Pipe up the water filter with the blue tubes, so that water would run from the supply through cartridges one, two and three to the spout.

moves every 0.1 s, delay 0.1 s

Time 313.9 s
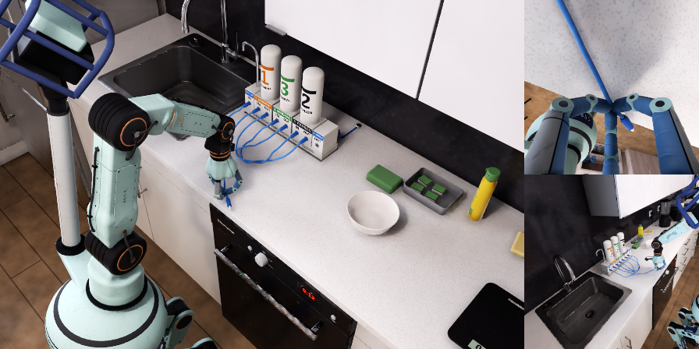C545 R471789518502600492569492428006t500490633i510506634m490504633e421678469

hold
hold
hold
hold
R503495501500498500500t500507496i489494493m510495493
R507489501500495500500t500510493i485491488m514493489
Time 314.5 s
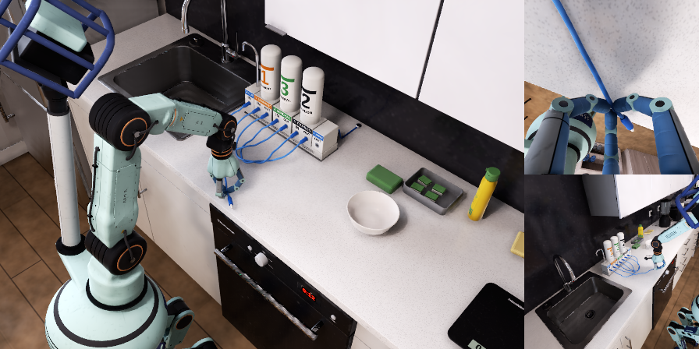C545 R472787518502600492570492429005t500490633i510506634m490504633e421678469

R510485500499491500500t500511493i484491488m515492488
R513485499499488500500
R515486499500486500500i484491488
R516487499500484500500
R516489500500483499500
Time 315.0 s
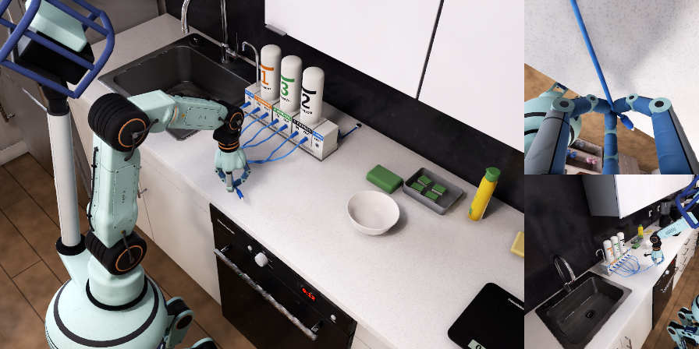C545 R479780518504600492585492447004t500491633i509506634m490504633e421678468

R516492500499484499500
R516494500499484499500
R516495500499484500500
R515495501500484500500
R514495502500484499500
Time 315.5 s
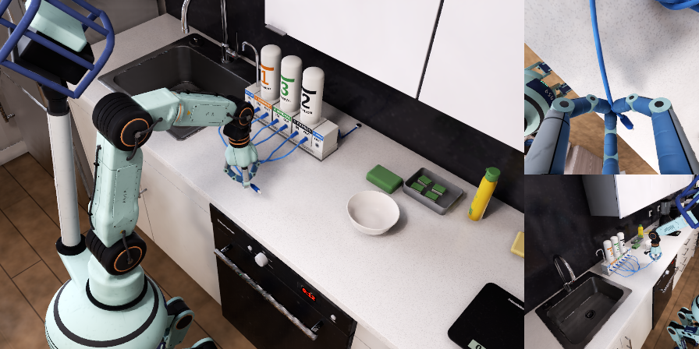C545 R487776518507599493597491475004t500491633i509506634m490504633e423679470

R514496502500484499500
R514497502499484499500
R513498504499484499500
R512499505500483499500
R512499506500483499500
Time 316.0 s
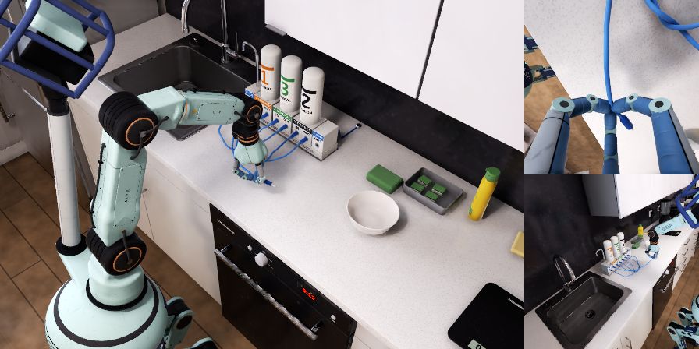C545 R495775520510599495599490506004t500491633i509506634m490504633e426680472

R513500507500484500500
R514501507500484500500m516493488
R514501507500484499500
R512500508501484499500
R512500508501484499500t500510492
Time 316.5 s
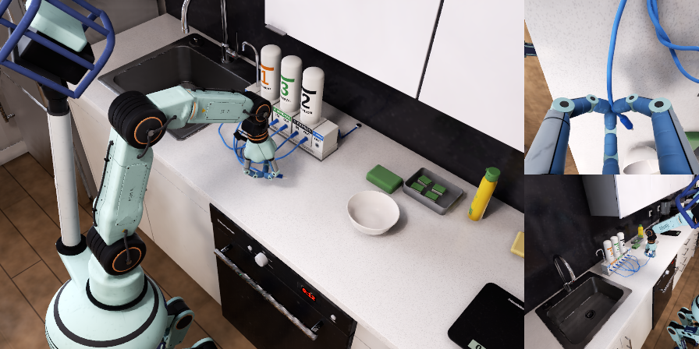C545 R502775524512599498593489536004t500491633i509506634m490504633e430682475

R514500508500483499500
R514500508500484499500
R514500509500484499500
R514500510500484499500
R514500510500484500500
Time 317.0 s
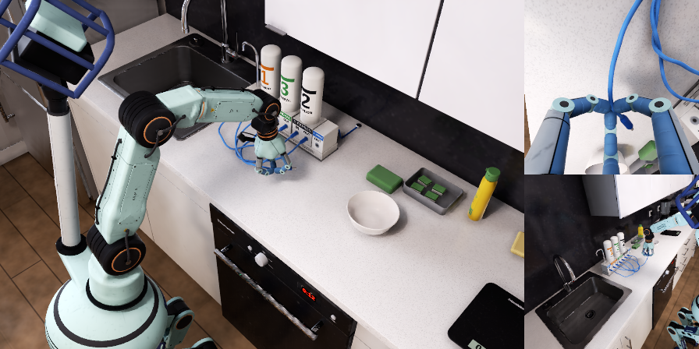C545 R510775528513599502577488562004t500491633i509506634m490504633e435684478

R514500510500483500500
R514501510500484499500
R513502510501484499500
R513504511501484499500
R514506513501484499500
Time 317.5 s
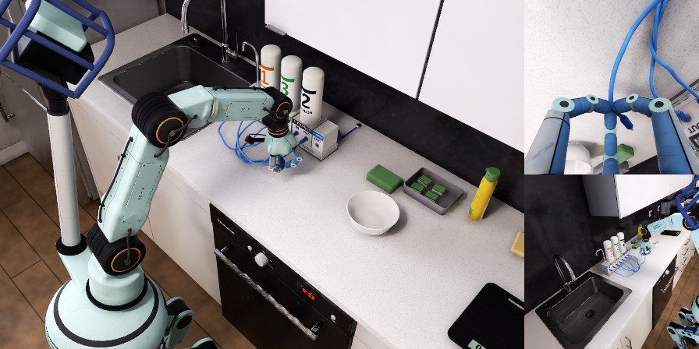C545 R517776534513599507555487583004t500491633i509506634m490504633e441688482

R516508515500483499500
R517509515500484500500
R517508515501487500500
R516507515501490499500
R515505514
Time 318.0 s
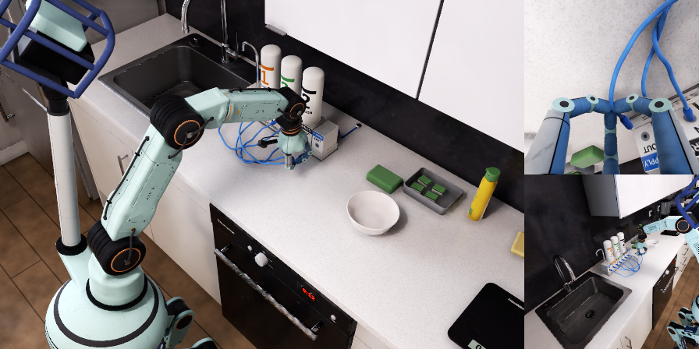C545 R526780542511599510531487594004t500491633i509506634m490504633e450695488

R513503512
R507501507500500500500
R502501502
hold
hold
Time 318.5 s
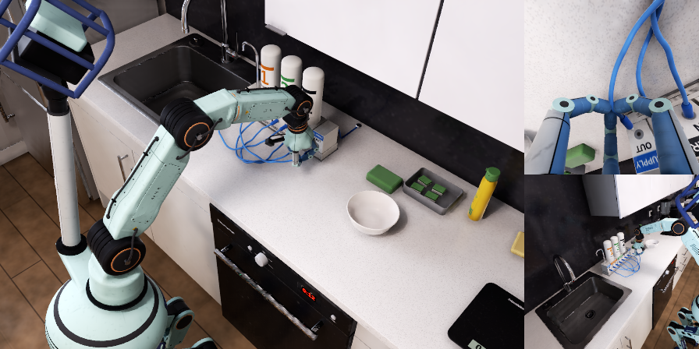C545 R529781545511599510530487594004t500491633i509506634m490504633e454698490

hold
R501500503501500499500
R502501506502501498500
R503502507503501497500
R503503506503501497500
R503502506503501497500
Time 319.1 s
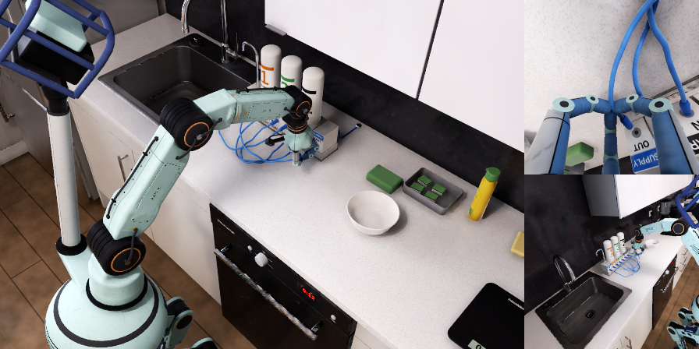C545 R531781548514598513531483594004t500491633i509506634m490504633e453698490

R503502506503501497500
hold
hold
hold
hold
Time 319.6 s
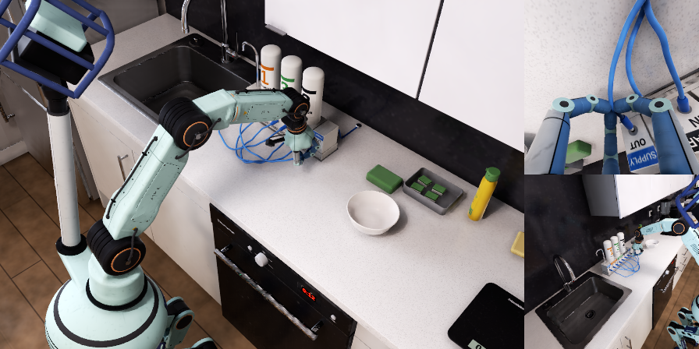C545 R532782549517597516531479593004t500491633i509506634m490504633e453698490

R500499501
hold
R501499501
hold
R502500502
R503500503500501500500
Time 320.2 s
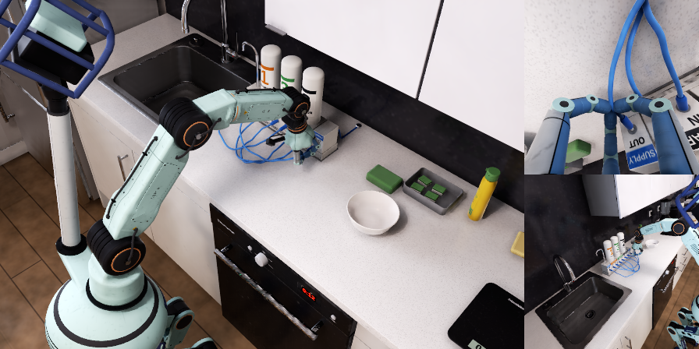C545 R532782550517597516531479593004t500491633i509506634m490504633e453698491

R502500502501504499500
R501500501503508497500
R501500501503510496500
R502500502503509496500
R502500502502506498500
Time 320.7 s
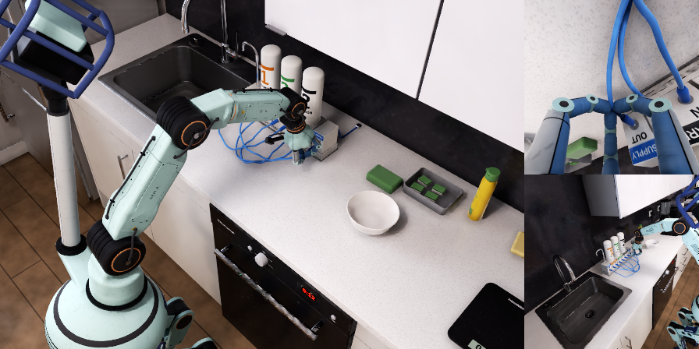C545 R533782551524595517542474587004t500490633i509506634m490503633e451697490

R501500502
hold
hold
hold
R503500500498498502500
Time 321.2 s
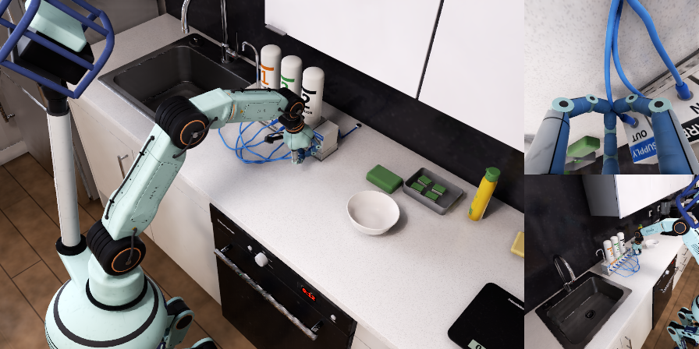C545 R533781551525595517544473586004t500490633i509506633m490503633e451697490

R503501501497497503500
R503502502497498502500
R503501502
hold
hold
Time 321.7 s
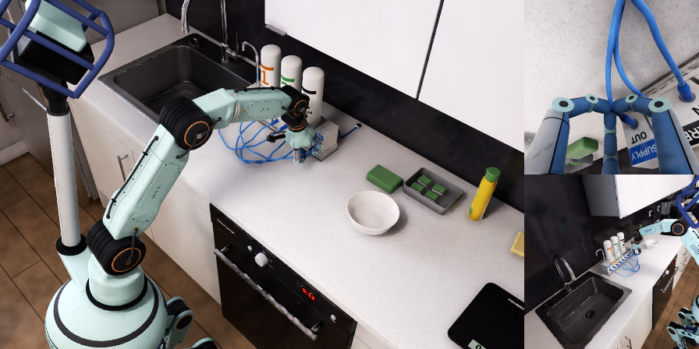C545 R534782551522596515542477588004t500490633i509505633m490503633e453699492

hold
R502500503500499501500
R503500504
R504500504
R505500504500499500500
R506500505
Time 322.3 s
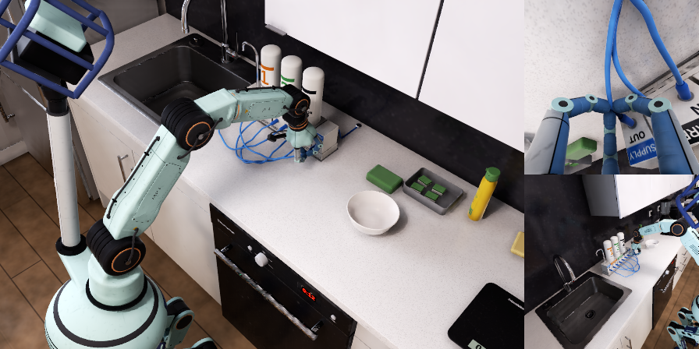C545 R534781552521597515541478588005t500489633i509505633m490502633e454700492

R506501505
hold
hold
hold
R503501503499499500500
R503501503499498501500
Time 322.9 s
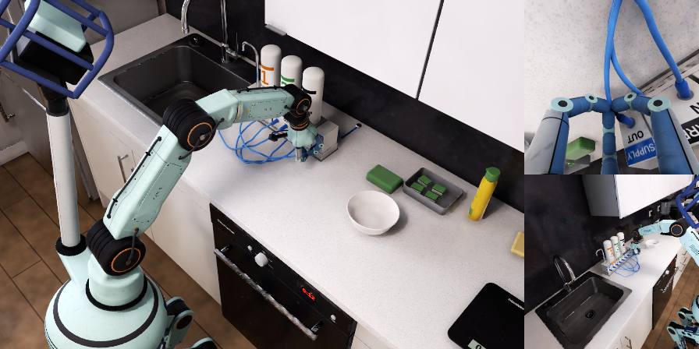C545 R535782553521597515540478589004t500489633i510503633m491500633e455701493

R503501503499498501500
R504501503499498501500
hold
hold
hold
